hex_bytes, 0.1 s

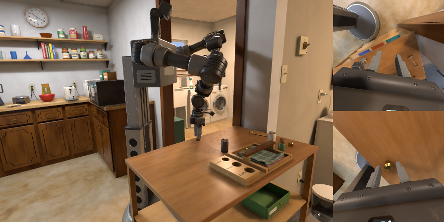R 169 383 1038, 0 100 0, 20 0 -98, 40. L 329 130 1251, 0 100 0, 100 0 -9, 38. Base. Camera 1273, -1 21 98, 100 4 0

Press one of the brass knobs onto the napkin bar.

7FC80A813800800800A38800800800800800800A82800800800
